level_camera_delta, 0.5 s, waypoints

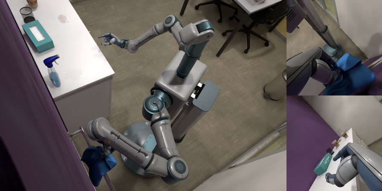R -120 1158 1065, -92 6 -40, -40 -9 91, 23, tips 16 19 122, 15 76 123, 6 36 86, -9 31 79, -18 32 70. L -19 1004 237, -30 87 -38, -78 -46 -43, 2, tips 21 -43 119, 21 -62 122, 4 -58 122, -13 -55 120, -28 -57 107. Camera 2075, 13 87 48, 99 -15 0

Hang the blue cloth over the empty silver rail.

R500500500500500500499t500500500i500500500m500500500r500500499l500500500 L504510503500500497498t497488495i499514496m500504498r500500500l500500500
